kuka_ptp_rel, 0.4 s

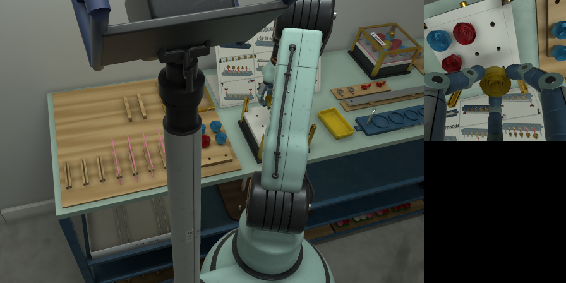R joints 27 21 107 5 46 -75, 404 -213 185, 0 0 -100, 72 69 0, 30, tips 0 -23 146, 21 11 146, -20 11 146. Torso joints 272. Base. Camera -389 317 1030, 60 -26 -75, -32 -94 7

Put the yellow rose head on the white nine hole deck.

PTP_REL {A1 3.67, A2 4.74, A3 -1.03, A4 0.97, A5 -3.45, A6 -4.58}
GRIP(15.6)
SET_middle({middle_x -1.3, middle_y -0.5, middle_z 0.8})
